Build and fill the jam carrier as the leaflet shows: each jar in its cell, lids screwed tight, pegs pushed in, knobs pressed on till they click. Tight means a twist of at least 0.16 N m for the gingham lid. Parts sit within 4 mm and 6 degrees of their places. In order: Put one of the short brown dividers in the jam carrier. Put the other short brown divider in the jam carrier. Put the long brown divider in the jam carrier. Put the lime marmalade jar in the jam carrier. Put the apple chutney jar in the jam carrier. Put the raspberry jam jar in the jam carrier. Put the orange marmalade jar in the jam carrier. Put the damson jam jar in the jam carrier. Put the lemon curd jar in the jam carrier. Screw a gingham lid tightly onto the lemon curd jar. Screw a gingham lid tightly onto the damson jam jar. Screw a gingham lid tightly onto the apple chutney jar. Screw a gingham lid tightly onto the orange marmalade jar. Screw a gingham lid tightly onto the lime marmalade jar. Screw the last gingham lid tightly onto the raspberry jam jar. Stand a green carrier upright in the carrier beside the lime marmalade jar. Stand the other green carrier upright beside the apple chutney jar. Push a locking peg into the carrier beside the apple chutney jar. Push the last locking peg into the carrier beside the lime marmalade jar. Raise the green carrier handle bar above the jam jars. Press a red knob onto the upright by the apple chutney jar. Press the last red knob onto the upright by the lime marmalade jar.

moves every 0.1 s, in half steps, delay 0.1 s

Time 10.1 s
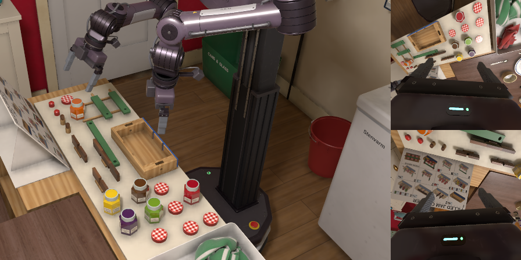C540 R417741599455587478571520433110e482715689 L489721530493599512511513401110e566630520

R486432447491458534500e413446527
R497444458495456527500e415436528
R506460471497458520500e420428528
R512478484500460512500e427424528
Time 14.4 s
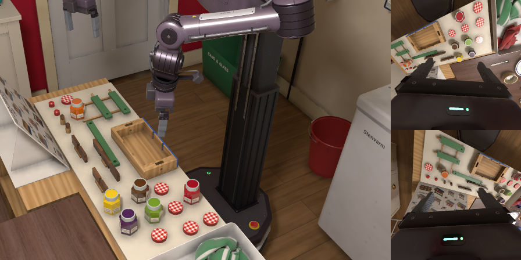C540 R418726645508599488583487446110e443633718 L489725531493599512511513401110e566633520

R503548502e497546493 L502548501e491546499
R502550501e495544492 L502548501e491546499
R502542501e497540493 L503542502e491540499
R502534501e497536493 L503534502e493536500
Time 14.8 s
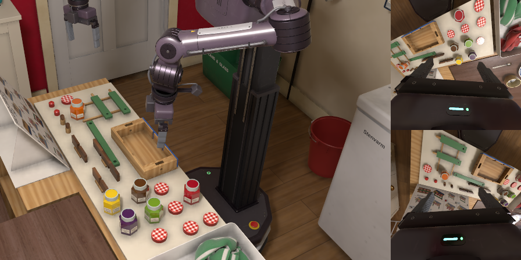C540 R418736645508599488583487446110e442643718 L489736531493599512511513401110e565643520

R503530502e499534495 L503530502e493534500
R503534502e497536493 L502534501e492536502
R503540502e497540493 L502540501e490540501
R502538501e497538493 L502538501e493538500
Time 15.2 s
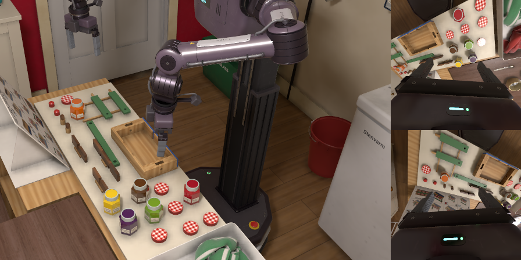C540 R418744645508599488583487446110e442651718 L489744531493599512511513401110e565651520

R500532500e497534493 L502532501e493536500
R502530501e497534493 L502532501e493534500
R503530502e499534495 L503530502e493532500
R503532502e499534495 L503532502e493534500
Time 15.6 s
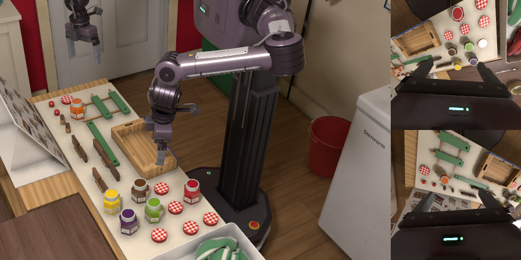C540 R418753645508599488583487446110e442661718 L489753531493599512511513401110e565661520

R502534501e497536493 L502534501e493536500
R502536501e497536493 L502534501e493536500
R502534501e497534493 L502534501e493534500
R502530501e499532495 L502530501e493532500
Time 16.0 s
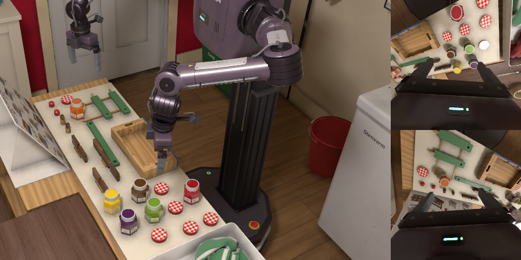C540 R418760645508599488583487446110e442667718 L489760531493599512511513401110e565667520

R502530501e499534495 L502530501e495534501
R503538502e499540495 L503536502e493540500
R503540502e497540493 L503540502e493540500
R502536501e497538493 L502538501e493538500
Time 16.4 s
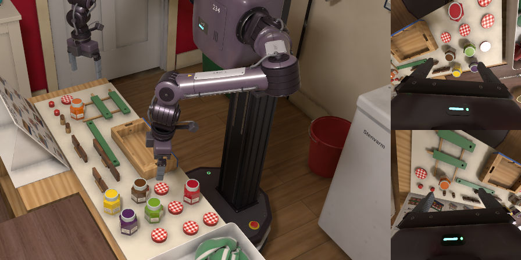C540 R418768645508599488583487446110e442675718 L489768531493599512511513401110e565675520

R502536501e497536493 L502536501e493536500
R502534501e497534493 L502532501e493534500
R502528501e499532495 L502528501e493532500
R502530501e499534495 L502532501e493534500
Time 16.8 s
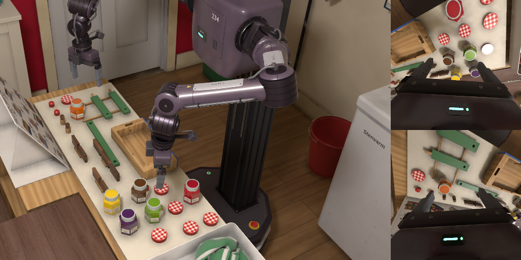C540 R418776645508599488583487446110e442683718 L489776531493599512511513401110e565683520

R502534501e499536495 L502534501e493536500
R502530501e499536495 L502530501e495536501
R502520501e500530496 L502520501e496530502
R502510501e499518495 L503510502e495518501
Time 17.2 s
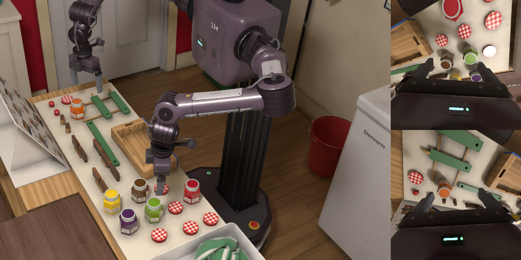C540 R418783645508599488583487446110e442691718 L489783531493599512511513401110e565691520

hold
L502500501
hold
hold
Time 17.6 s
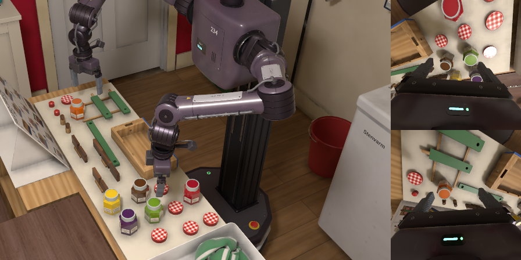C540 R418785645508599488583487446110e443693718 L489784531493599512511513401110e566693520

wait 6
L503500499
hold
hold
hold
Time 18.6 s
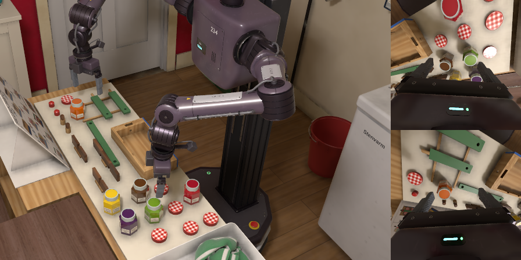C540 R418785645508599488583487446110e443693718 L489785530493599512511513401110e566693520

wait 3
L489494507497508501460
L470490514497520501460
L444496527495538501460
L420506538490554501460
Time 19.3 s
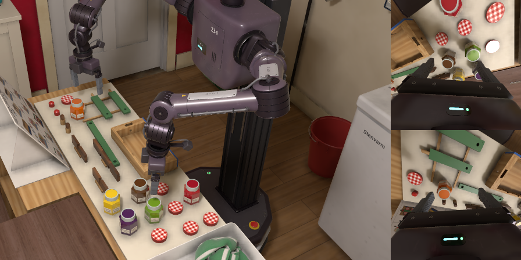C540 R418785645508599488583487446110e443693718 L485784532493599511500511401099e562692520

L407516544490564501460e379486536
L401524547490568501460e375490550
L401528547490570501460
L404530547490568501466
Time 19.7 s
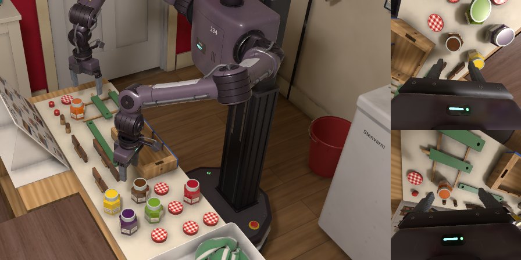C540 R418785645508599488583487446110e443693718 L460789543498600505446503416047e531689532

L412532540493562500500
L425532534493554500500e412536571
L448528524495538501500
L470522514497522501500
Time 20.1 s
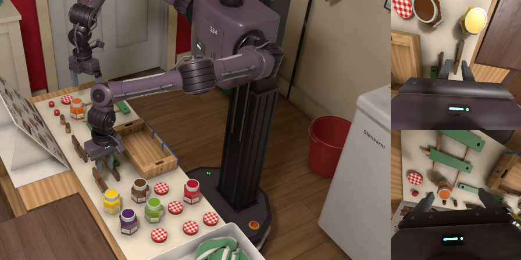C540 R418785645508599488583487446110e443693718 L444795551500600501419501442028e515694543

L489514503497510501500
L497508501500504500500
L503504499
hold
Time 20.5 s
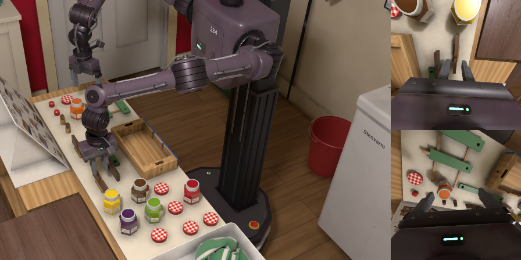C540 R418785645508599488583487446110e443693718 L441798552501600500414501448028e510697549

hold
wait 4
L505498499
hold
hold
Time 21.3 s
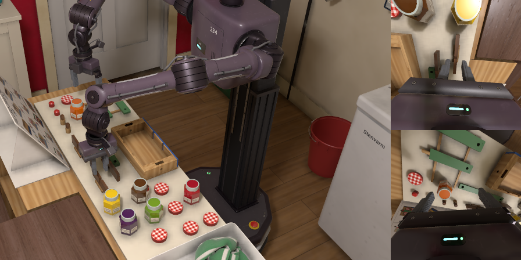C540 R418785645508599488583487446110e443693718 L441799552501600500414501448028e510697548

hold
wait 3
L502522501499500502500
L502544501e491546504
L503552499
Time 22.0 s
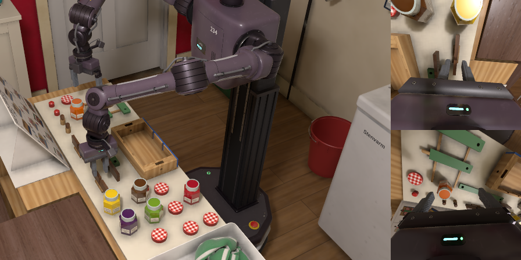C540 R418785645508599488583487446110e443693718 L441802552500600500414500448028e510698548

L503546499
L503530499
L504514500
L504504500
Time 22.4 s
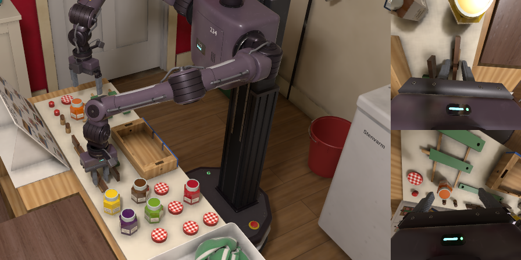C540 R418785645508599488583487446110e443693718 L441811552500600500414500448028e509706549

hold
hold
L503498499500500500472
hold
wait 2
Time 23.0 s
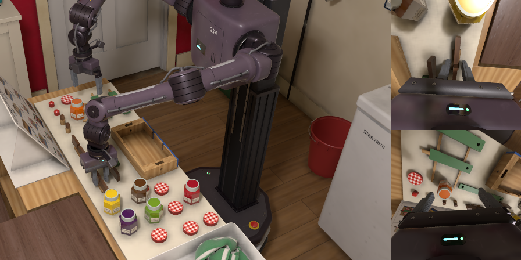C540 R418785645508599488583487446110e443693718 L441811552500600500414500448028e509706549

hold
hold
hold
hold
L504480500
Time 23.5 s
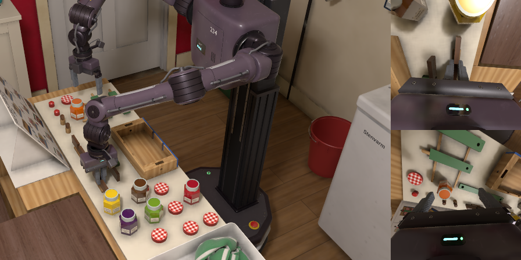C540 R418785645508599488583487446110e443693718 L441811552500600500414500448009e508706549

L507460504502504501500
L521446515500520500500
L538442533500540500500
L558444552500566500500
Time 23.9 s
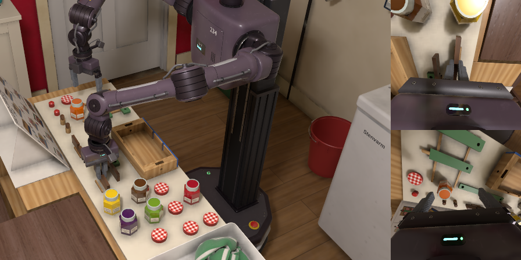C540 R418785645508599488583487446110e443693718 L443804554500600500411500454009e511701546

L575454569500586500500e531436484
L584466577500596500500
L586474581500600500500
L586486581501600498500
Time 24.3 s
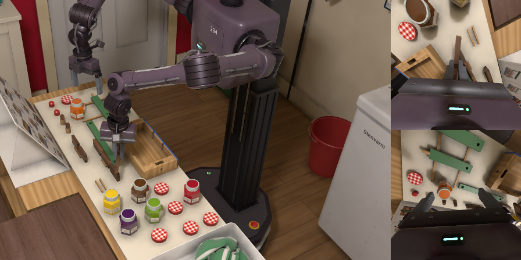C540 R418785645508599488583487446110e443693718 L460793570499600499403499523009e520685542

L581494575501596498500e506466513
L567502562500580500500
L553508547500558500500
L533518527501534498500
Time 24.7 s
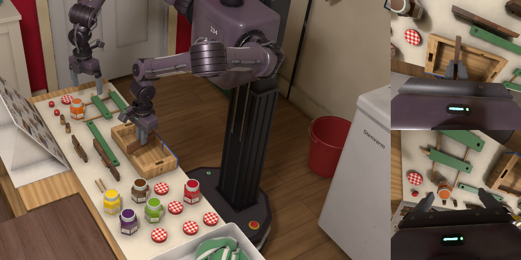C540 R418785645508599488583487446110e443693718 L474792584499600500434500575009e521679544

L513522510500514500500
L505518503500504500500
L503512499
R504498500
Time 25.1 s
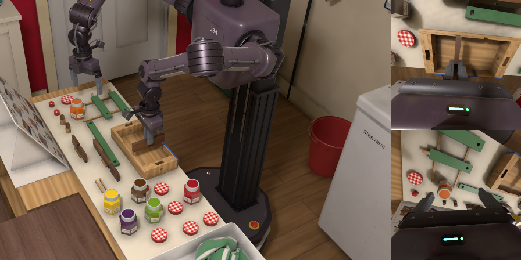C540 R418785645508599488583487446110e443693718 L479796588500600500447500585009e519681545

hold
hold
hold
hold
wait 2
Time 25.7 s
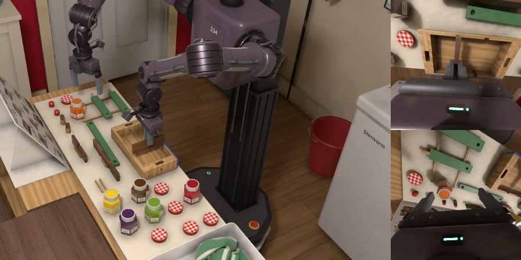C540 R418785645508599488583487446110e443693718 L478797588500600500447500585009e519681545

L503500499
L504502500
L503506502
L502508501
L503510499
L503510499
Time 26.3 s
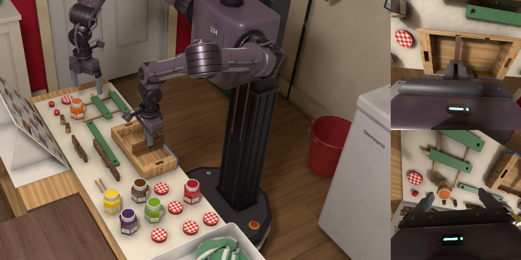C540 R418785645508599488583487446110e443693718 L478798588500600500447500585009e518682545

L503510499
L503510499
L503510499
L503508499
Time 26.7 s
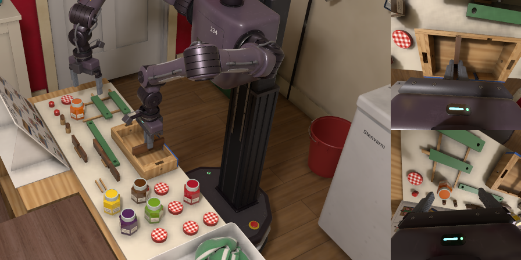C540 R418785645508599488583487446110e443693718 L479801588500600500447500585009e517684545

L503508499
L503510499
L503510499
L503510499
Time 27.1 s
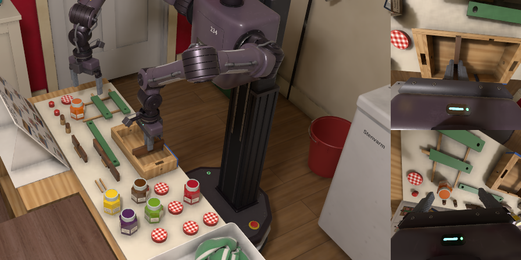C540 R418785645508599488583487446110e443693718 L479803588500600500447500585009e516685545

L503510499
L503510499
L502510501
L502510501
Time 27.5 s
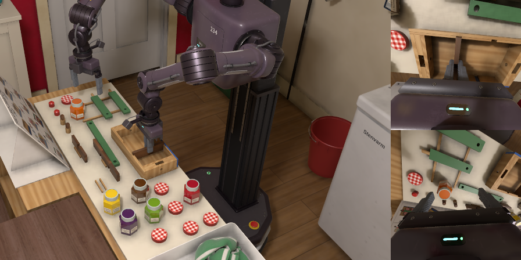C540 R418785645508599488583487446110e443693718 L479806588500600500447500585009e516687545

L503510499e495502504
L503508499
L503504499
hold
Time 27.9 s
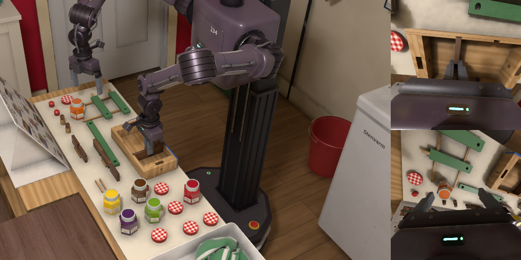C540 R418785645508599488583487446110e443693718 L479808588500600500447500585009e515688546

hold
hold
L503500499501500503515
L503500499499500502513
L503500499500500500500
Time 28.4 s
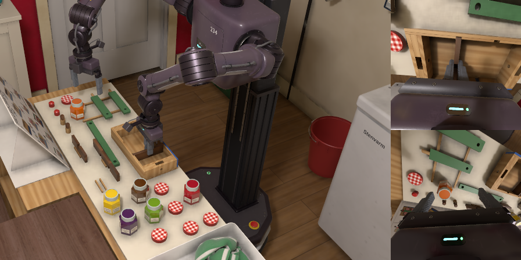C540 R418785645508599488583487446110e443693718 L479808588499600500447499585009e515688546

hold
hold
hold
hold
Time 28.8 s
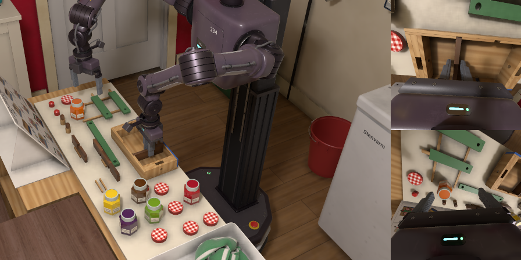C540 R418785645508599488583487446110e443693718 L479809588499600500447500585022e515688546

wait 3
L500500500
hold
hold
R502496497500498500460 L501496498
R502484485501490503460 L503480499
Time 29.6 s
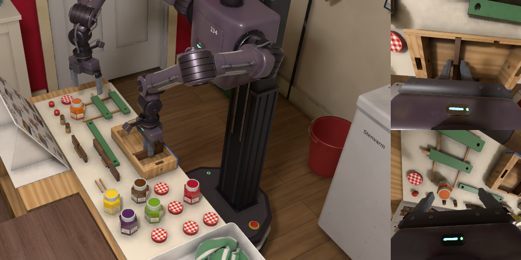C540 R418785645508599488583487446110e443693718 L478809588499600500447500585022e515688546

R503472469501482505460 L504462498
R502466443501466505500 L510460487
R502466417502448508500 L519464472502500501500
R500472397503438511460e486466386 L532466444505500503500e569494441
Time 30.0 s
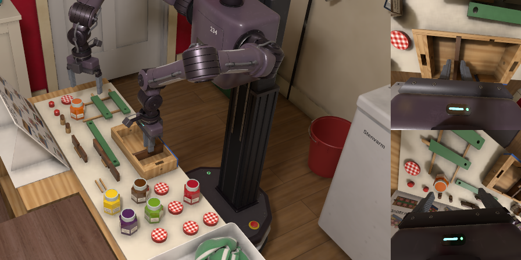C540 R418779636506599490593490464095e440688706 L480801586499600500447499585022e520683542

R501482388505432510460e494468372 L545466422507500504500e601516416
R502494386505430510460e502482366 L557466411507500504500e626530413
R501510388504432509469e511496366 L561468404507500504500e638538427
R499532401503438507500e519512373 L562470402505500503500e640536447
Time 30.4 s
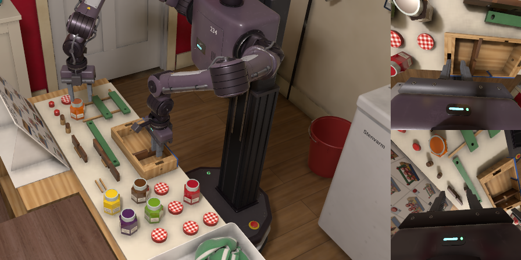C540 R417777611503600496599498516037e440683677 L490794569496600505447493585022e548688524

R499552417504444505500 L561472404505500503500e641542464
R499568441504460505500 L559476403507500504500
R497574463502474504500e509562440 L559478403508500502500
R498562485499486502500e501556468 L555482410506500501500
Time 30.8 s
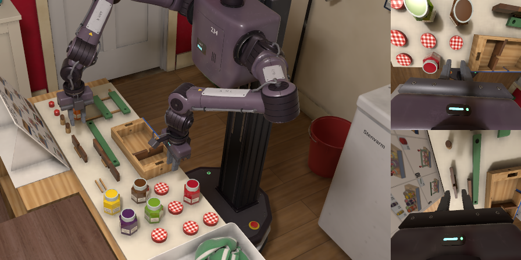C540 R417787595500600500588499548028e444688660 L502789549493599510448488584022e572695519

R498544499e499536486 L549488420503500502500
R498526503e500520493 L537494440503498502500
R500514504e502516489 L525502464
L514506481500500500500
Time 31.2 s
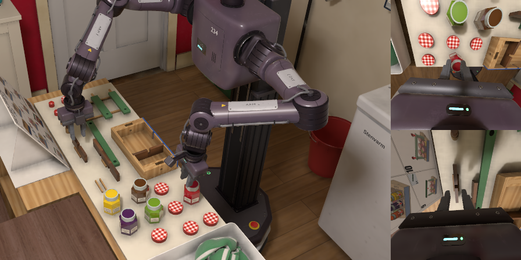C540 R417798592500600500584500554028e444697656 L512786531491598515448482584022e591701522

L505504491
L501502498
hold
hold
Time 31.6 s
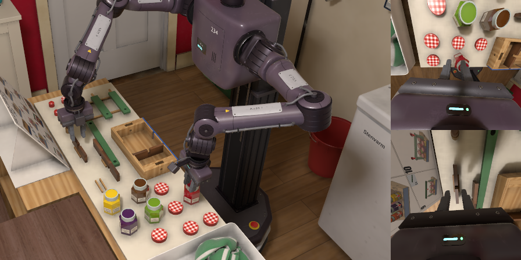C540 R417799592500600500584500554028e444697656 L514788528490598515448482584022e592702522

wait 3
L500496504
R500500504 L499496506
hold
hold
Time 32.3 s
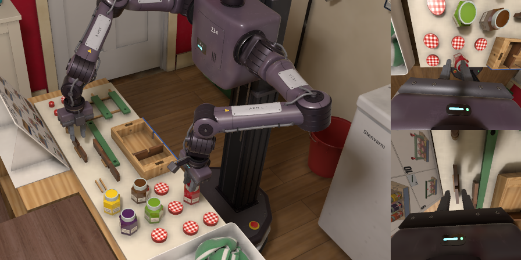C540 R417799592500600500584500554028e444697656 L514788529491598515448482584022e592702522

hold
R502520504500502500500
R503544507500504500500
R503550507
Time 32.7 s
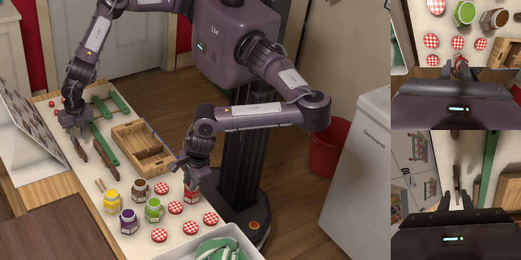C540 R417802592500600500585500553028e444698656 L514788529490598515448482584022e592702522

R501544503e499544490
R501530503
R502516504
hold
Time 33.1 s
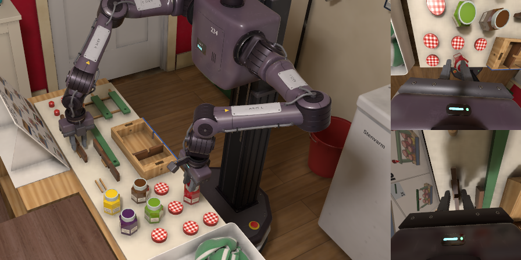C540 R417811593500600500585500552028e444706655 L514788529491598515448482584022e592702522

hold
R501498503500500500472
hold
hold
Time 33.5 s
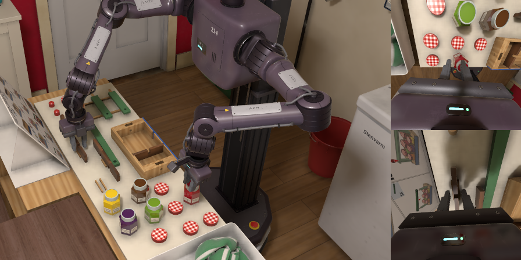C540 R417811592500600500585500552028e444707654 L514788529491598515448482584022e592702522

hold
hold
hold
hold
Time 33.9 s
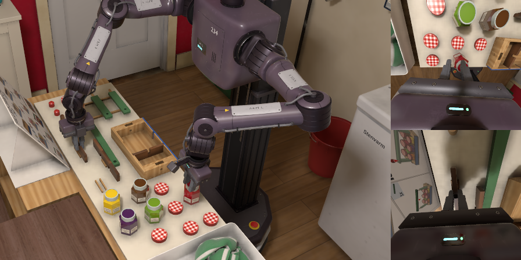C540 R417811592500600500585500552010e444707654 L514788529491598515448482584022e592702522

hold
R502480504
R507458504500496500500
R524444507500480500500 L502498504
R547440512500460500500
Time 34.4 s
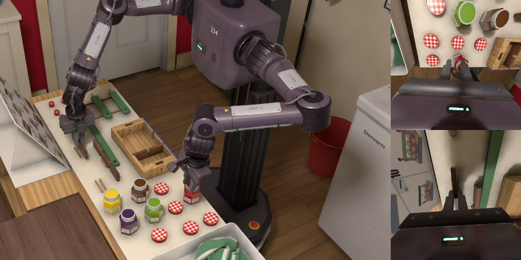C540 R418805593500600500584500555009e443704656 L514788529491598515448482584022e592702522

R576444518500436500500
R600454524500414500500
R611466526500404500500e508442517
R615478526501400498500
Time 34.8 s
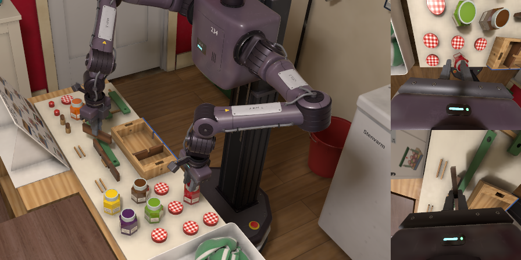C540 R439793597499600500534501594009e443688664 L514788529491598515448482584022e592702522

R616488524501398498500
R612496524501402498500
R594502522501418498500
R573508519500438500500e516486477
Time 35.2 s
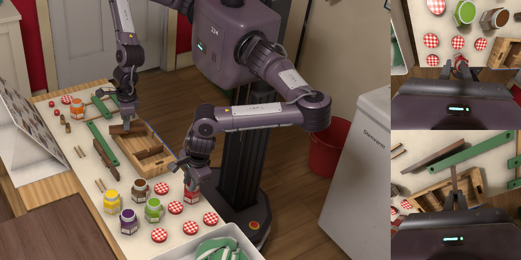C540 R461792601499600500469500595009e445682663 L514788529491598515448482584022e592702522

R545516511500464500500
R519520507500484500500
R505518503
R501512503
